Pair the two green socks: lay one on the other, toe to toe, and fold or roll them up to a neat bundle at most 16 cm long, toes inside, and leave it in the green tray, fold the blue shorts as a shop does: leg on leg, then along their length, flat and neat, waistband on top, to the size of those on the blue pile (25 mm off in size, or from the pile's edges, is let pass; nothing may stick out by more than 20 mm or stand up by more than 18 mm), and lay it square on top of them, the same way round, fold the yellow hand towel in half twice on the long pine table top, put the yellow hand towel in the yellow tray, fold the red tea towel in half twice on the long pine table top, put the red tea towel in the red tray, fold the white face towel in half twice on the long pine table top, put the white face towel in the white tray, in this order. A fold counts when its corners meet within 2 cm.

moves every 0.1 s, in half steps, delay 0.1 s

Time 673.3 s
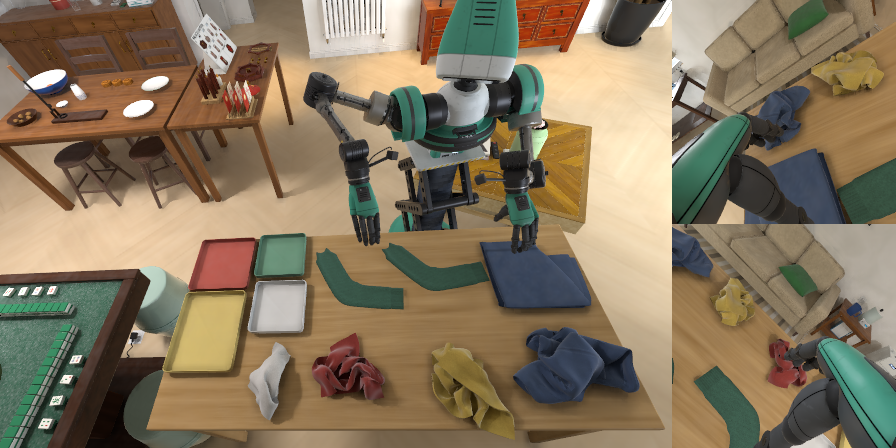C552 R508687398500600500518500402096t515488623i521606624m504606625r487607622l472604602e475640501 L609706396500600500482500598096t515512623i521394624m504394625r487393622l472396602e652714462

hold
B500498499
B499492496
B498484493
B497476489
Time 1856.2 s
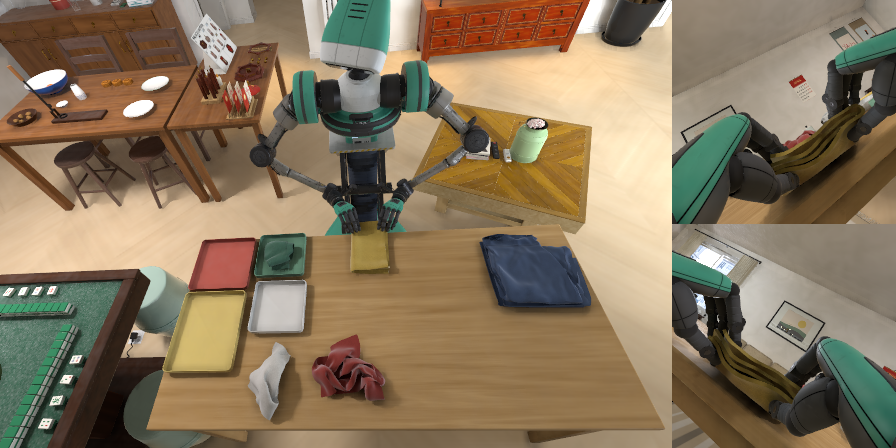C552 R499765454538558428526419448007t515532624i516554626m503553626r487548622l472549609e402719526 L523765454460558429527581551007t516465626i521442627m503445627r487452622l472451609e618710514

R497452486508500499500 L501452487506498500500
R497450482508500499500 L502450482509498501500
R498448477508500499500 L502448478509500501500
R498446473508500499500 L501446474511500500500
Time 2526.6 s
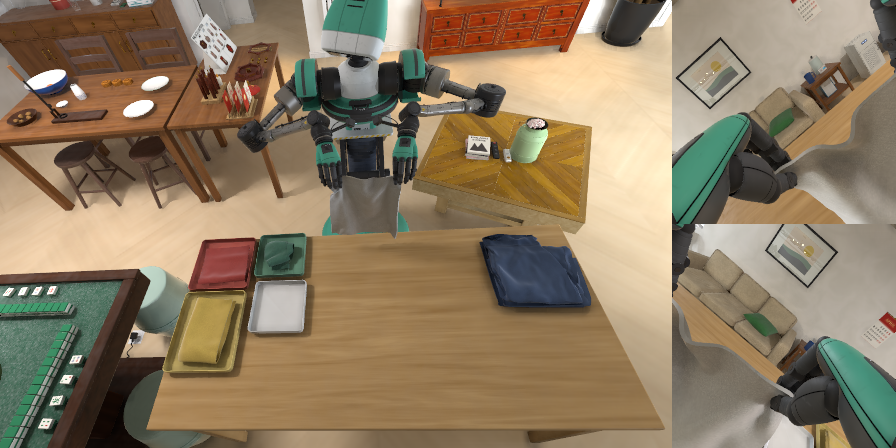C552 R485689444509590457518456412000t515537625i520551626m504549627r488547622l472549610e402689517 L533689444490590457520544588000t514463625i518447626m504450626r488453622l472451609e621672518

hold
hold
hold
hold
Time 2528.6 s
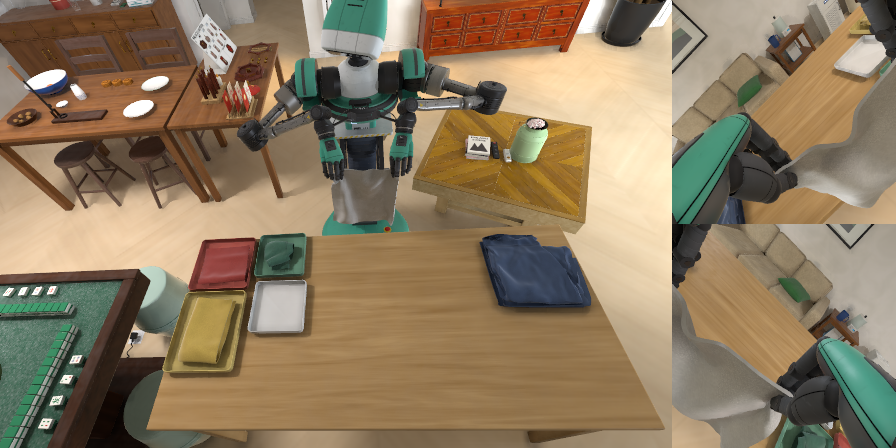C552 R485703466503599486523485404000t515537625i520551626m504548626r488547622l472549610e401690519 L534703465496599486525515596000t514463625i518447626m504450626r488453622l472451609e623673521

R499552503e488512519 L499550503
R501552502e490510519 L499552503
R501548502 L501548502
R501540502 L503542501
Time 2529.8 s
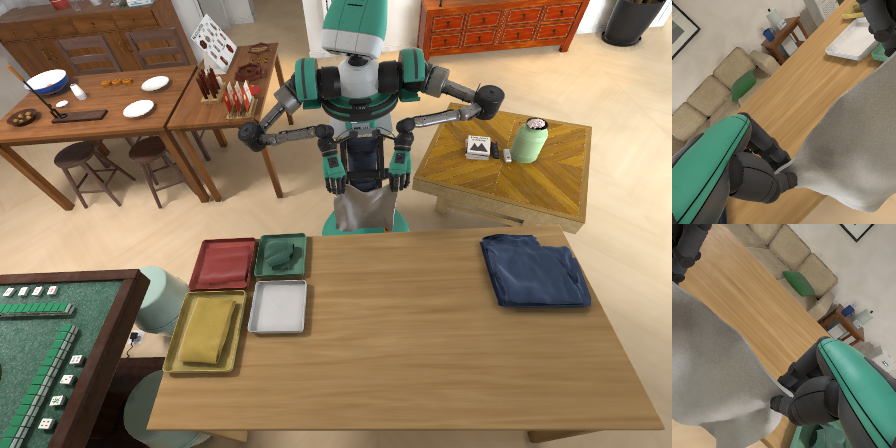C552 R486721467503599486523486404000t515537625i520551626m504548626r488547622l472549610e399695525 L534721466496599486525514596000t514463625i518447626m504450626r488453622l472451609e624678523

hold
R500500496 L500500496
R500500487 L500502487498500501500
R500504477497500499500 L500504477
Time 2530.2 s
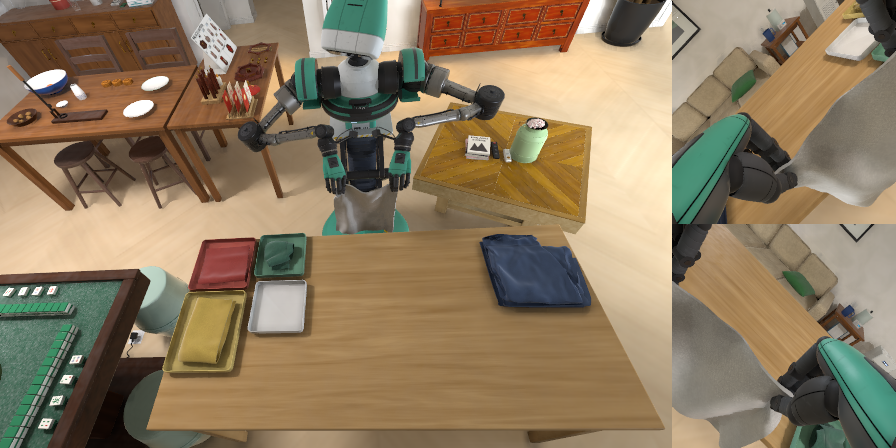C552 R486721466503599486523486404000t515537625i520551626m504548626r488547622l472549610e399696525 L534721466496599486525514596000t514463625i518447626m504450626r488453622l472451609e624678523

R500506466 L501506468496500501500
R499510458495500498500 L501508457494500500500
R498510449493500498500 L500512449494500500500
R497512448493500498500 L499514445494500502500
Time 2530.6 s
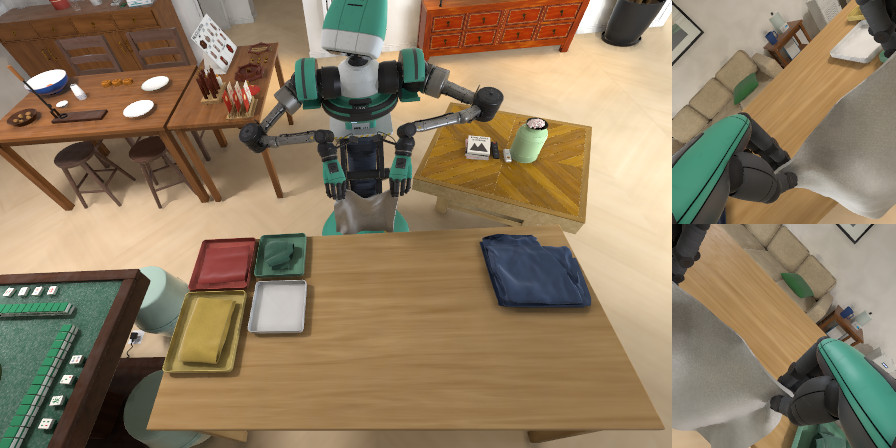C552 R485722459504599484523484404000t515537625i520551626m504548626r488547622l472549610e400696524 L534723459496599484525517595000t514463625i518447626m504450626r488453622l472451609e623680522

R499512445493500498500 L501512444493500503500
R499514445490500497500 L499512447491500503500
R499516447490500497500 L499516447490500502500e488504485
R499516447490500497500 L499518447490500502500
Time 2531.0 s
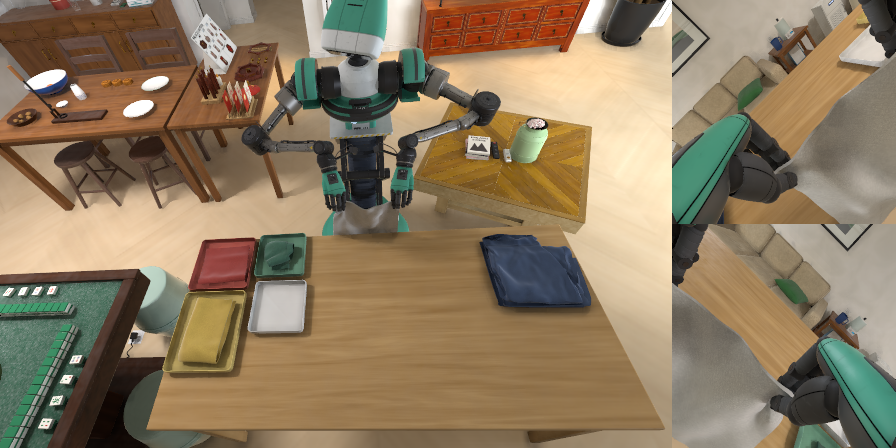C552 R485725447505598479523479405000t515537625i520551626m504548626r488547622l472549610e403698522 L534726447494598479525522594000t514463625i518447626m504450626r488453622l472451609e620682519

R499516447490500497500e511504489 L501514446490500502500
R499516447489502498500 L502516448489500504500
R499516447489502498500 L502518448489498504500
R498520449486502497500 L500520449488498502500
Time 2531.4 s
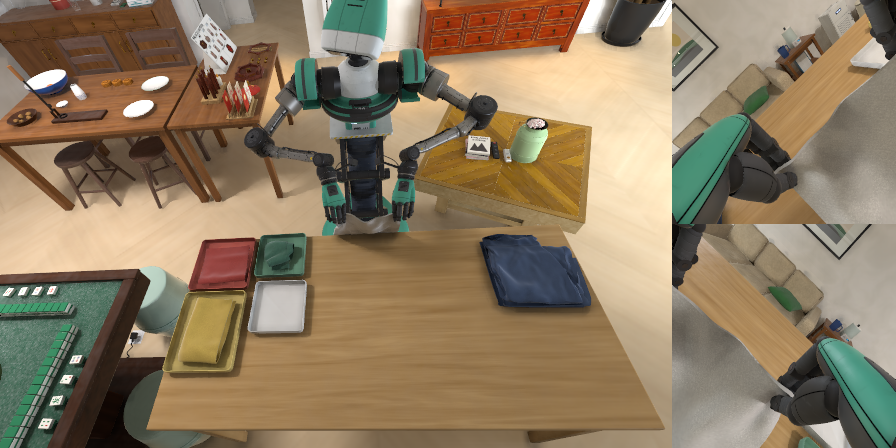C552 R485729436506596473522472407000t515537625i520551626m504548626r488547622l472549610e406700519 L534729435493596472525529593000t514463625i518447626m504450626r488453622l472451609e617684516

R498522449486500497500 L500520449486498503500
R498522449486500497500 L498522449486500503500
R500520449488502496500 L498522449487500505500
R500520449488502496500 L500522449489498504500
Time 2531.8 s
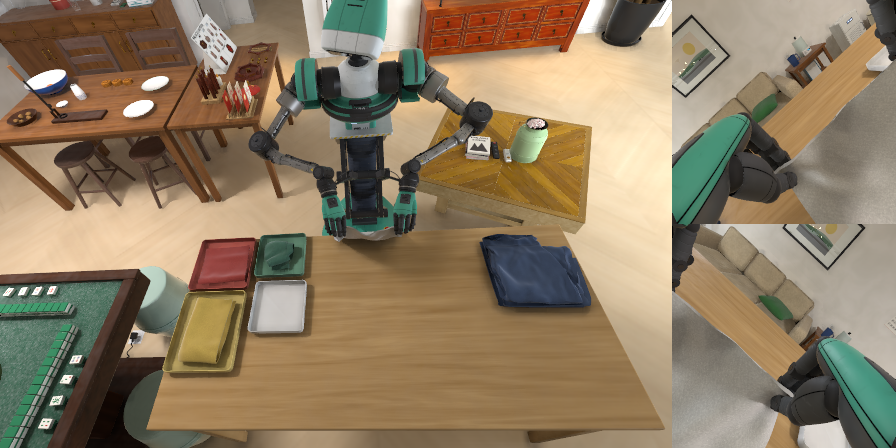C552 R485733424508593464521463409000t515537625i520551626m504548626r488547622l472549610e409703518 L534734424491593464523537590000t514463625i518447626m504450626r488453622l472451609e613688513

R501520451489502498500 L503522450488498502500e475516486
R499522451489502498500 L503522450490498502500
R499524451490502497500 L500522449490498502500
R498526449491502499500 L498524449491498503500
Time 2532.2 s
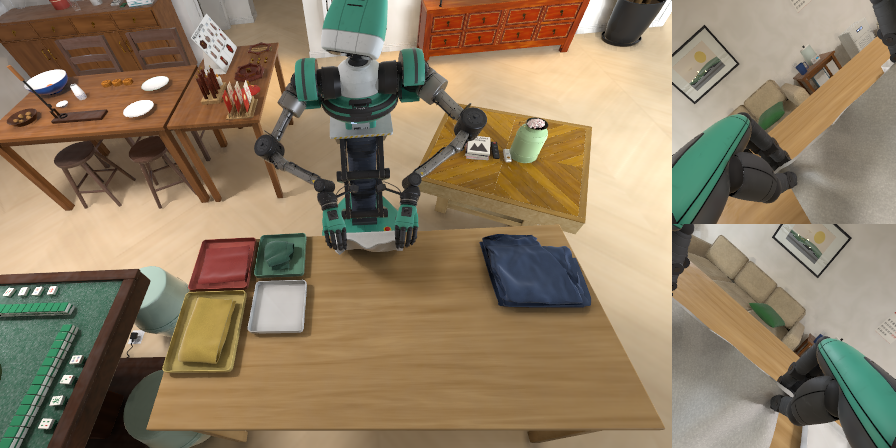C552 R485738413509590457519456412000t515537625i520551626m504549627r488547622l472549610e415706516 L534739412490590457521544587000t514463625i518447626m504450626r488453622l472451609e608692510

R500524449491502499500e532506482 L500524449491500503500
R500524449490502497500 L501524451492500501500
R499524451492500496500 L501524451492498501500
R497520458493500498500 L499522458
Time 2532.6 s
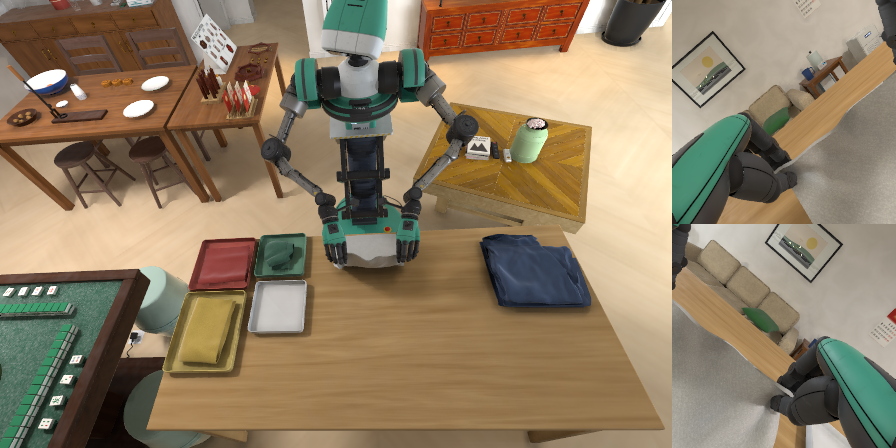C552 R485743402510587451518451415000t515537625i520551626m504549627r488547622l472549610e422708512 L534744401488587452520550584000t514463625i518446626m504449626r488453622l472451609e600696507

R497514465 L501518468494498502500
R500510477496502500500 L500510477
R501506487 L500506487
R500504496 L500502494
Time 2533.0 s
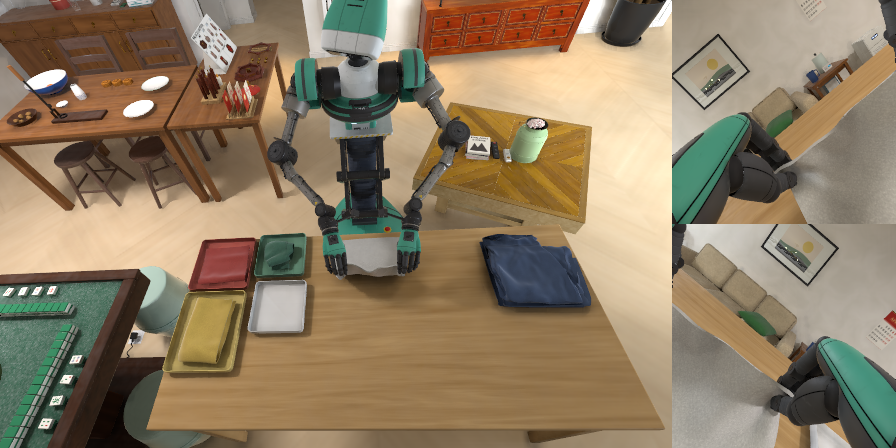C552 R484747394510585449517447417000t515537625i520551626m504549627r488547622l472549610e428709510 L534748393488585449519553583000t514463625i518446626m504449626r488453622l472451609e593700505

hold
L500500500498500501500
hold
hold
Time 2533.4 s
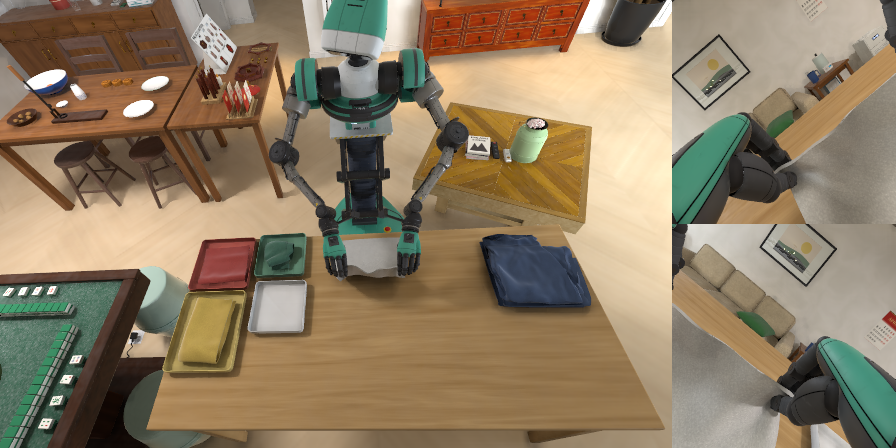C552 R484748393510585448517447417000t515537625i520551626m504549627r488547622l472549610e429709509 L534748392488585448519553583000t514463625i518446626m504449626r488453622l472451609e592700505

hold
L499498503
hold
R498498501
hold
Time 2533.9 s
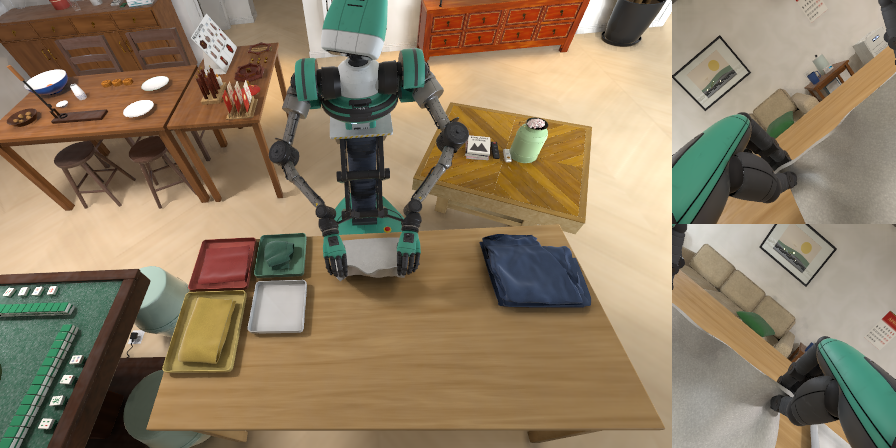C552 R484748393510585448517447417000t515537625i520551626m504549627r488547622l472549610e429709509 L533748393488584448519554582000t514463625i518446626m504449626r488453622l472451609e593701505

hold
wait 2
R500498504 L501498504500498500500
R499496509500502500500 L501496508e507494502
R500494517500506500500 L501492519500496500500e515496505
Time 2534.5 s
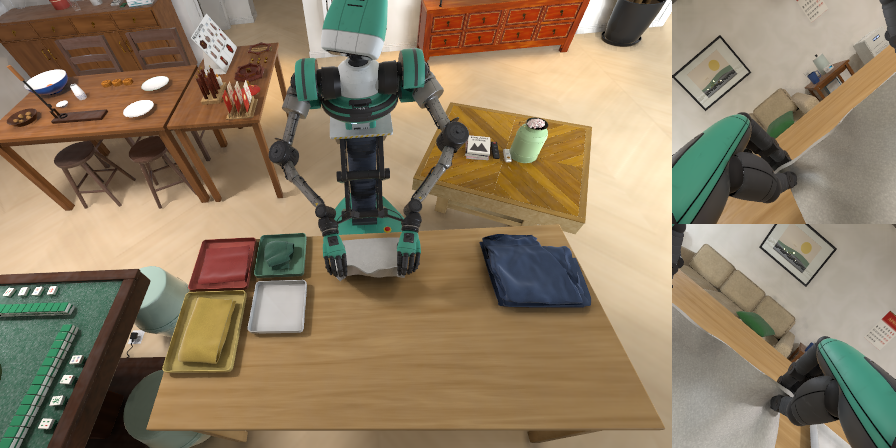C552 R484748394510585448517447417000t515537625i520551626m504549627r488547622l472549610e429709510 L534748393488585448518553582000t514463625i518446626m504449626r488453622l472451609e593701505

R501492525497508499500 L500490528497492499500e519502512
R501494536497508499500 L501494538497492499500e523510517
R500492540497506499500 L499492543498494501500
R498496541498504501500 L502498544498496501500
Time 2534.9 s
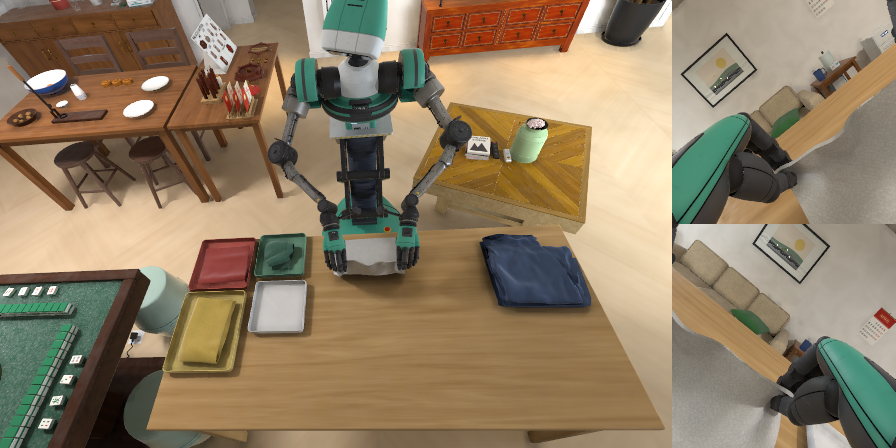C552 R484746399508584447512446417000t515537625i520551626m504549627r488547622l472549610e426712513 L534747398491584446515554583000t514463625i518446626m504449626r488453622l472451609e597701507

R499502543498502501500 L502502544498498501500
R499506543496500500500 L502508546498500501500
R500510545e479512529 L502510546496500501500
R499514543496500500500e479512529 L502514546496500501500
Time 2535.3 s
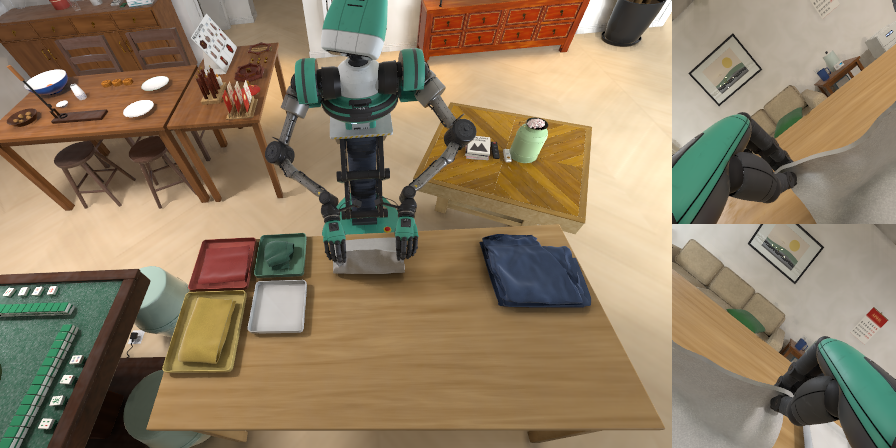C552 R484746408507583445511444418000t515537625i520551626m504549627r488547622l472549610e422716519 L534747408491583445513556582000t514463625i518446626m504449626r488453622l472451609e602704512

R498516541496500500500 L500514545496500500500
R498520539496500500500 L501520542496500500500
R499522537496500500500 L501522538494500502500
R499528537496500500500 L503528537494500502500e510512522
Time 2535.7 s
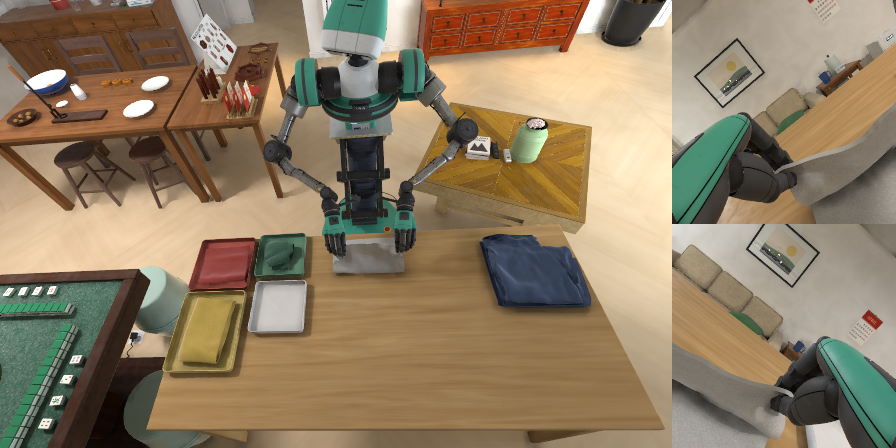C552 R483750416507581442510441420000t515537625i520551626m504549627r488547622l472549610e418719526 L534750417491581442513558580000t514462625i518446626m504449626r488453622l472451609e606707518

R499528537496500500500 L501528538494500500500
R501528536495500498500 L501528538494500500500
R498528535493500498500 L501530538496500500500
R498530535494500500500 L501530536494500500500
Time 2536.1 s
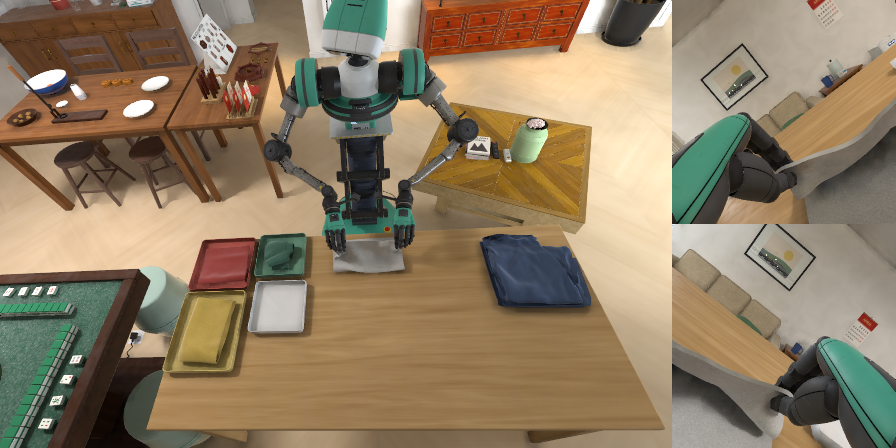C552 R483755424508579439510439422000t515537625i520551626m504549627r488547622l472549610e417723533 L535756425490578439512562577000t514462625i518446626m504449626r488453622l472451609e608710523

R500530534494500500500 L499530537494500502500
R500530534493500498500e498512529 L501530536494500502500
R500528534 L502528533494500500500
R500526530496500500500 L500526530
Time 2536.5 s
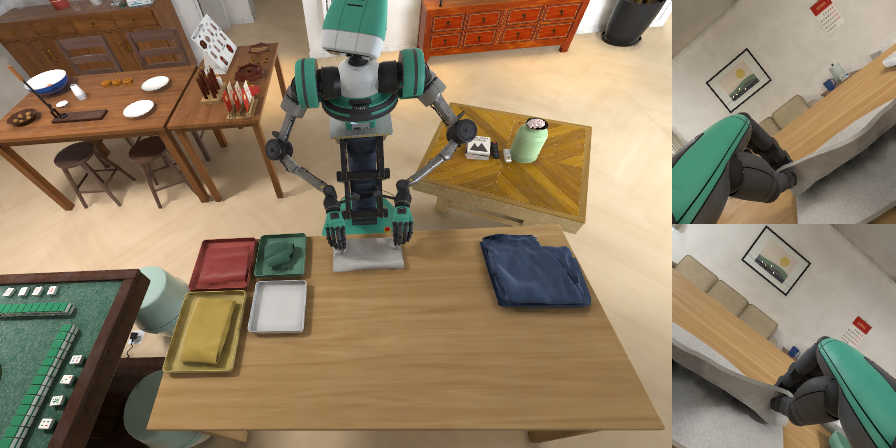C552 R483762431508576435510435425000t515537625i520551626m504549627r488547622l472549610e417726540 L535762433490576435512565575000t514462625i518446626m504449626r488453622l472451609e609714529

R501522525 L501522525498500501500
R501516519 L501514519
R500508511 L500508511
R500504504 L500504504
